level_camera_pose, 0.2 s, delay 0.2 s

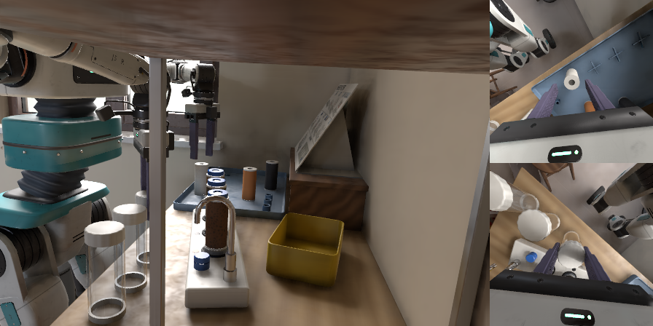R -180 261 711, 0 100 0, -41 0 91, 58. L -130 238 1189, 0 100 0, 52 1 85, 70. Base. Camera 381, 1 21 98, 100 -5 0
R455565428500600500459500591058 L467559547500600500552501585070 B500500500

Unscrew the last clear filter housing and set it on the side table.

R455565428500600500460500592070
